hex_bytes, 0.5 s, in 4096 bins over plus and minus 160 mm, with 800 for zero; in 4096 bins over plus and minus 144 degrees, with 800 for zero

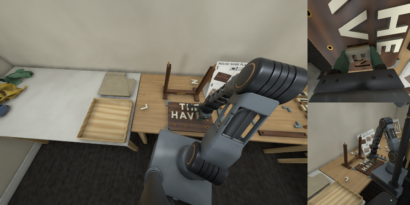R 336 697 293, 0 100 0, 7 0 100, 55. Base. Head 17 60. Camera 1497, 0 87 50, 100 0 0

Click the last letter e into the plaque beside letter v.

7F280287A800800800851800800800800800
